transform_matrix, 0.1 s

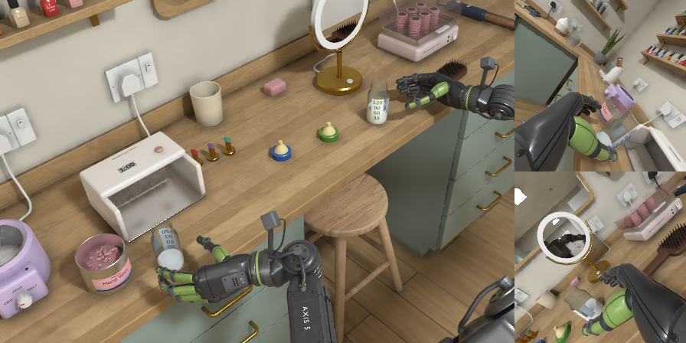R 620 -311 73, 63 75 -21, 77 -64 0, 86, tips 15 -5 125, 21 95 126, 4 96 125, -12 96 122, -28 98 105. L 572 383 72, 97 13 -21, 14 -99 0, 83, tips 15 2 125, 21 -95 126, 4 -97 125, -12 -96 122, -28 -98 105. Camera -47 652 820, 61 -45 -65, -64 -76 -8
right matrix: 0.135 0.767 0.627 0.620 0.159 -0.642 0.750 -0.311 0.978 -0.001 -0.209 0.073; gripper: 0.086; thumb: 0.015 -0.005 0.125; index: 0.021 0.095 0.126; middle: 0.004 0.096 0.125; ring: -0.012 0.096 0.122; little: -0.028 0.098 0.105
left matrix: 0.205 0.136 0.969 0.572 0.030 -0.991 0.133 0.383 0.978 0.002 -0.208 0.072; gripper: 0.083; thumb: 0.015 0.002 0.125; index: 0.021 -0.095 0.126; middle: 0.004 -0.097 0.125; ring: -0.012 -0.096 0.122; little: -0.028 -0.098 0.105

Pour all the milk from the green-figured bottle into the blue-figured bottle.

right matrix: 0.135 0.767 0.628 0.640 0.158 -0.642 0.750 -0.288 0.978 -0.003 -0.208 0.067; gripper: 0.080; thumb: 0.015 -0.001 0.124; index: 0.021 0.093 0.125; middle: 0.004 0.093 0.125; ring: -0.013 0.094 0.122; little: -0.027 0.096 0.107
left matrix: 0.206 0.137 0.969 0.602 0.031 -0.991 0.133 0.387 0.978 0.003 -0.208 0.066; thumb: 0.015 0.002 0.124; index: 0.021 -0.095 0.125; middle: 0.004 -0.094 0.125; ring: -0.013 -0.095 0.122; little: -0.028 -0.099 0.105
